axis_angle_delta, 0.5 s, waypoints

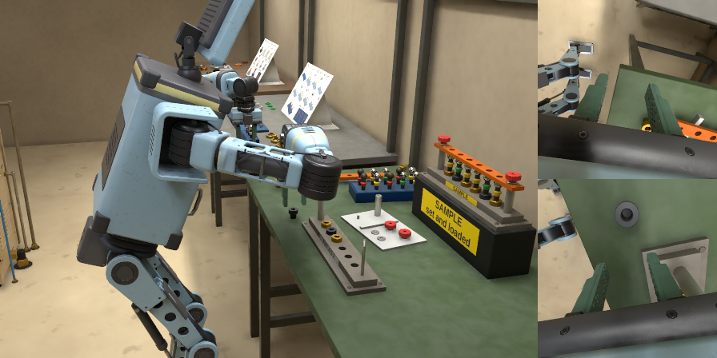R 375 -126 78, 0 0 -100, 100 -6 0, 47. L 344 342 134, 0 1 -100, 100 -5 0, 46. Base. Camera -128 -1566 731, 26 90 -36, 96 -28 0

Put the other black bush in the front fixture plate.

right position: 1.2 4.5 -1.6; rotation: -0.89 -0.44 0.11 0.3
left position: 0.0 0.0 0.0; rotation: -0.99 -0.10 0.06 0.1
